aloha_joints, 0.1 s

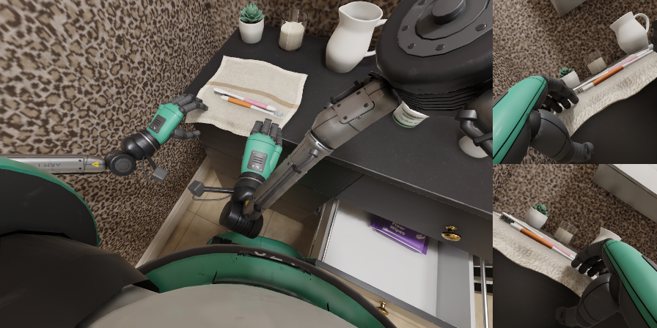R joints 105 -18 -138 114 26 -115 157, 399 67 840, 72 5 -69, 69 -11 72, 62, tips 15 8 125, 21 85 125, 4 83 126, -12 85 121, -27 88 110. L joints 9 91 -53 126 -85 -41 155, 432 243 837, 64 -35 -68, -66 20 -73, 62, tips 15 -8 124, 21 -85 125, 4 -85 125, -12 -85 121, -27 -88 109. Torso joints 221. Base. Head 14 55. Camera 131 17 1250, 43 14 -89, 24 -97 -4
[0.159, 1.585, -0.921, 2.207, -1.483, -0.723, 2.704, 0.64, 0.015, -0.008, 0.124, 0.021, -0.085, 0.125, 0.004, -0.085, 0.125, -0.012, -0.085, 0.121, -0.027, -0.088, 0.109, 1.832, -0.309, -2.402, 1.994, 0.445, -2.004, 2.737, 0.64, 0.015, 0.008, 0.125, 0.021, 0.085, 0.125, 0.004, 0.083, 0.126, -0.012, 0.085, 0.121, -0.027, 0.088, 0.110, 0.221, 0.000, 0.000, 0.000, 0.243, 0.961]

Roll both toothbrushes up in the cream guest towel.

[0.162, 1.576, -0.918, 2.205, -1.482, -0.738, 2.695, 0.54, 0.015, -0.014, 0.124, 0.021, -0.080, 0.125, 0.004, -0.081, 0.125, -0.012, -0.080, 0.121, -0.027, -0.083, 0.109, 1.855, -0.329, -2.414, 1.990, 0.465, -2.003, 2.754, 0.54, 0.015, 0.014, 0.125, 0.021, 0.080, 0.125, 0.004, 0.078, 0.126, -0.012, 0.080, 0.121, -0.027, 0.083, 0.110, 0.221, 0.000, 0.000, 0.000, 0.242, 0.959]
